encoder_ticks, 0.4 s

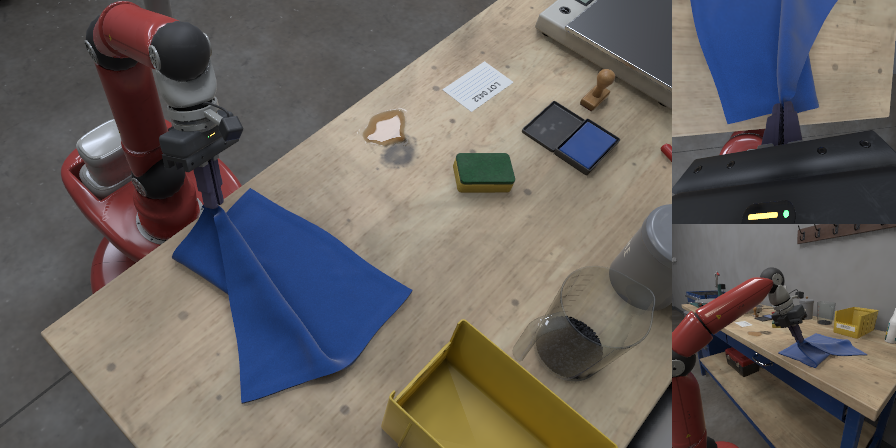R joints -2 -7 -11 69 -9 92 -25, 428 -101 987, 40 -20 -90, 17 -94 29, 3. Torso joints 179. Camera 925 -411 1778, -35 43 -83, 72 69 6
2023,1972,1922,2835,1943,3094,1766,3,179

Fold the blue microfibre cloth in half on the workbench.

1995,1923,1985,2969,1916,3056,1858,0,179
